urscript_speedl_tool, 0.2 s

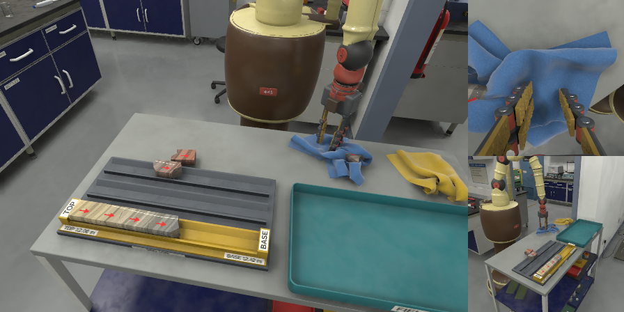R 306 556 695, 0 100 -1, -69 1 73, 38. Base. Camera 583, 2 67 74, 100 -3 0

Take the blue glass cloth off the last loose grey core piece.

speedl(in_tool([-0.001, -0.001, 0.002, -0.01, -0.02, 0.00]), a=5)
rq_move(197)
set_base([0.000, 0.000, 0.00])
